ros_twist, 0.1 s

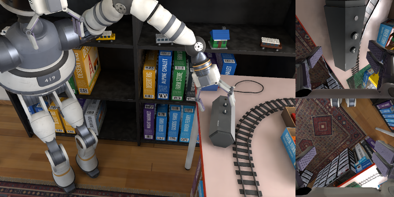R 281 15 349, 0 0 -100, 0 100 0, 120. L 601 415 90, 54 8 -84, 71 49 50, 99. Camera 930 -184 675, -58 48 -66, 63 77 0

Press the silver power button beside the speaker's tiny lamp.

right_twist: {linear: {x: 0.000, y: 0.000, z: 0.000}, angular: {x: 0.00, y: 0.00, z: 0.00}}
right_gripper: {position: 0.120}
left_twist: {linear: {x: -0.035, y: -0.005, z: 0.035}, angular: {x: 0.06, y: 0.07, z: 0.11}}
left_gripper: {position: 0.099}
